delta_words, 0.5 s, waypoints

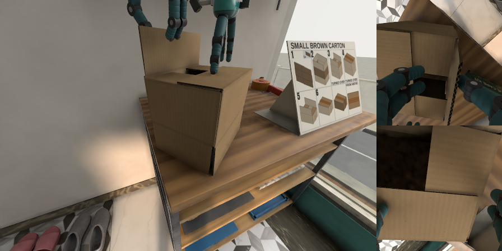R 85 36 379, 4 100 8, 37 -9 92, 126, tips 0 -76 144, 12 74 146, -12 73 147. L -52 -21 308, 16 99 7, -85 10 51, 39, tips 0 30 146, 12 -27 147, -12 -26 146. Base. Head -3 32. Camera 254, 0 53 85, 100 0 0

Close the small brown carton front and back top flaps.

R down 5 away 1 tipaway 2 tipright 1 close 9t500505502i500501500m500500500 L right 28 down 9 near 16 tipaway 0 close 14t500495499i500500500m500500500 B500500500 E499500
